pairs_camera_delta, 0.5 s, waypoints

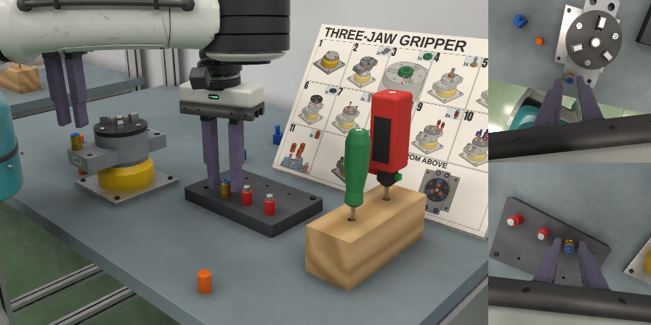R -32 32 917, 3 93 36, -90 -13 42, 31. L -296 -76 948, 4 92 38, 92 11 -37, 26. Base. Camera 414, -3 -93 -37

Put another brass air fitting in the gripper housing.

R: position x=+0 y=+1 z=+0 | L: position x=-5 y=-20 z=+4 rotation rx=-0.9 ry=-13.0 rz=-5.2 | base forward=+0 left=+0 turn_left=+0.0
